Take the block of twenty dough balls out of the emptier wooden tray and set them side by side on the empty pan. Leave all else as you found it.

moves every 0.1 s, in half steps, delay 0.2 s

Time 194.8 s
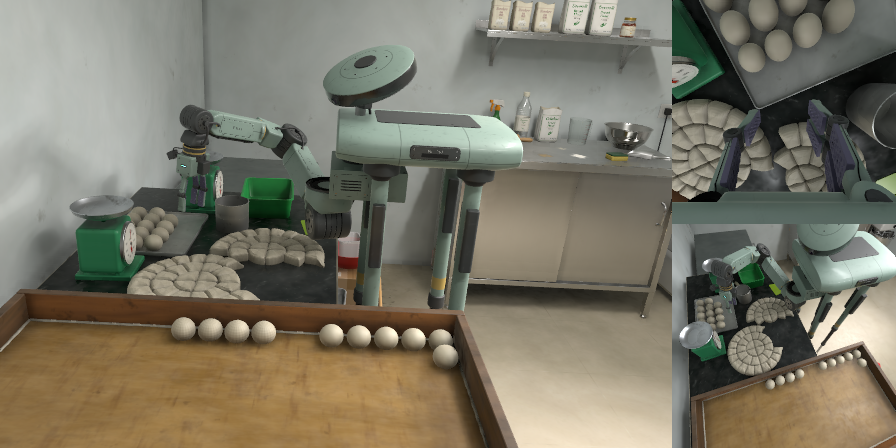C521 R407643638490599502530501596060e466610705

R580500392502444491500
R577502393502444491500
R577502390499442492500
R578504388499442492500
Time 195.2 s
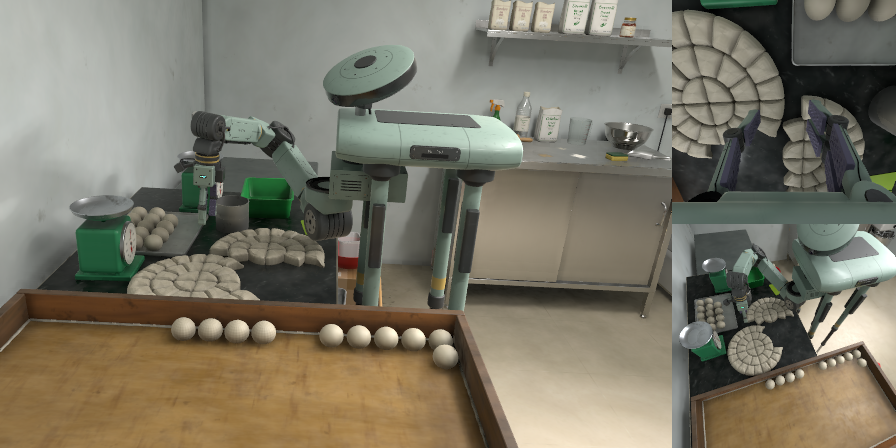C521 R423643616495600501490498600060e455606697

R578504388499444492500e426488419
R577504390499444494500
R577502393498442496500e431490397
R583502398498444496500e422510385
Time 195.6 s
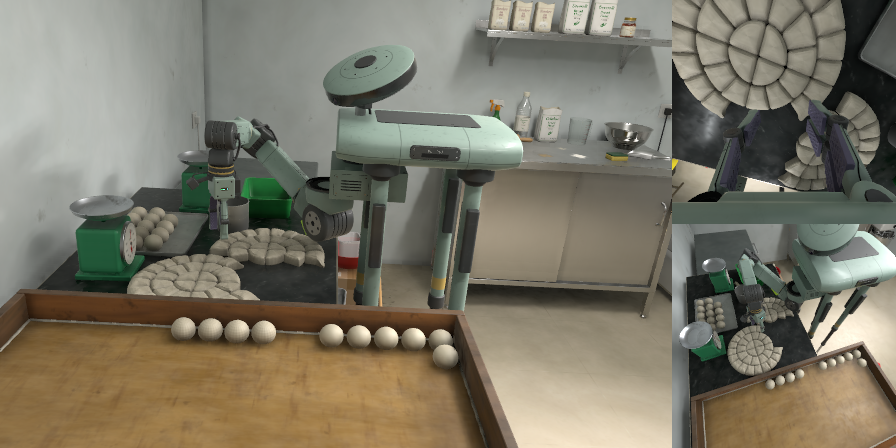C521 R438643593499600501452499587060e441602680

R591502401498442496504e430512376
R599502410498442496500e451500378
R604502419498442496500e454512367
R611502427497444495500e464516362
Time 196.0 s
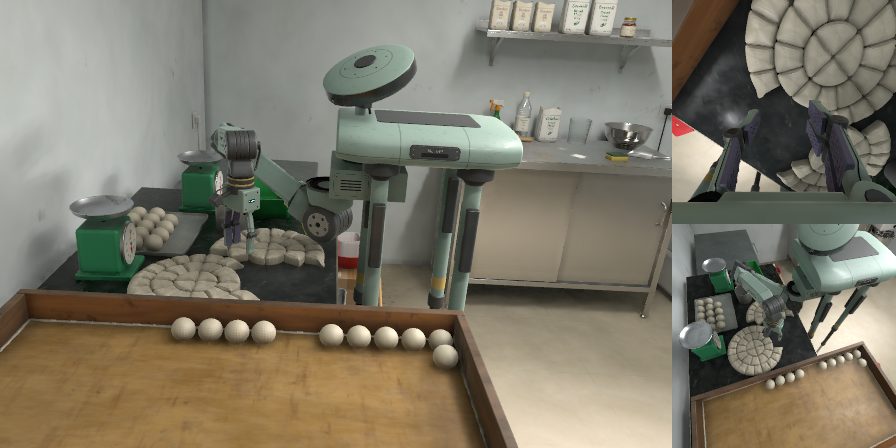C521 R456643573500600501421500561064e428602656

R613504431498444493500e483506367
R619502431498444493500e498504358
R616498431496444492500e502520349
R615500435495444493500e515520352
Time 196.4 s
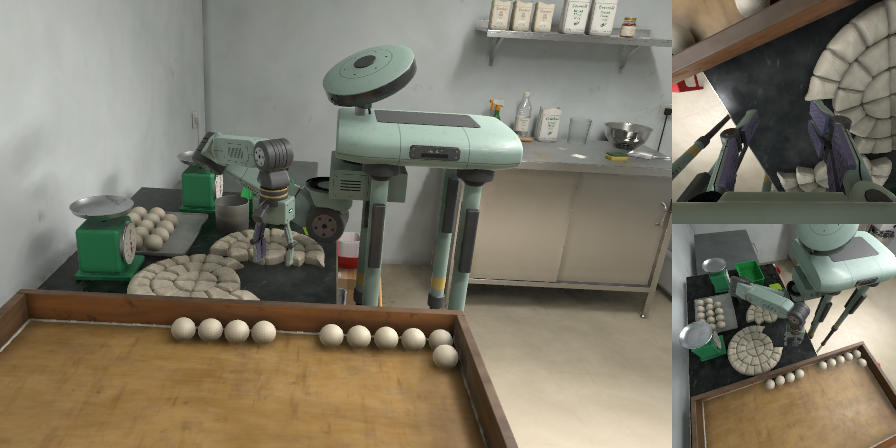C521 R479644558503600501403503525064e423603627

R614502440495444493500
R617500439495444493500
R616498436495444493500
R617498432493444492500
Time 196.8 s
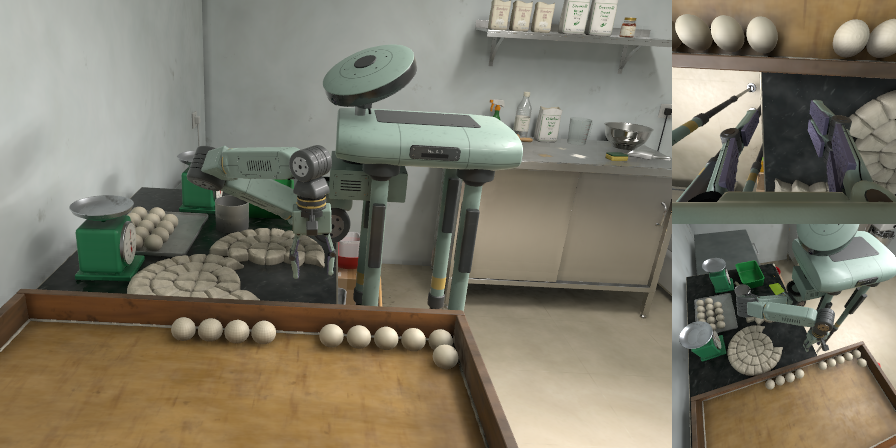C521 R503643545507600501401507485064e429605598

R614498430492444494500
R615498428492444494500e586514392
R616500431492446497500e592516399
R616502431492448497500
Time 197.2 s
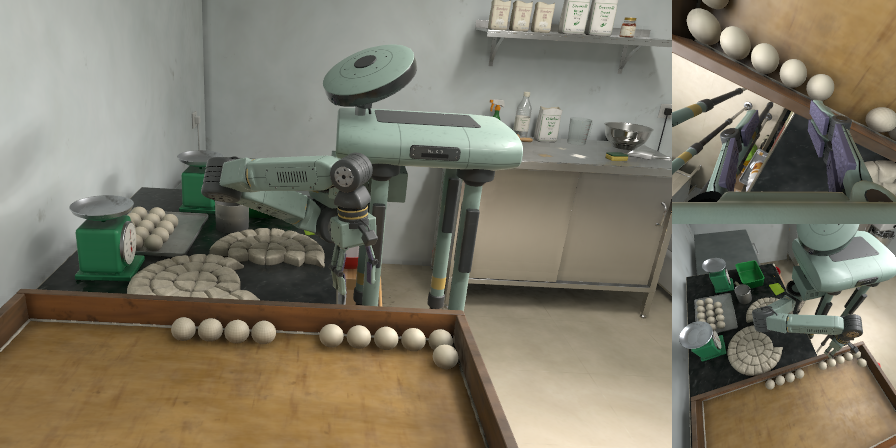C521 R527643530511599501416509447064e445605574

R616506431492454497500
R610514434494466498500
R602520438494478498500
R584526449496488499500
